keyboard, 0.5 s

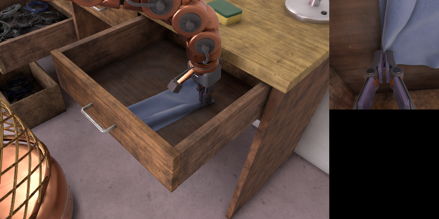R 123 545 596, 15 98 14, -62 -2 79, 3. Camera 1188, 1 71 71, 100 -2 0

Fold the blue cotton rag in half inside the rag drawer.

> a13 r48 s12 k1 j2 z55
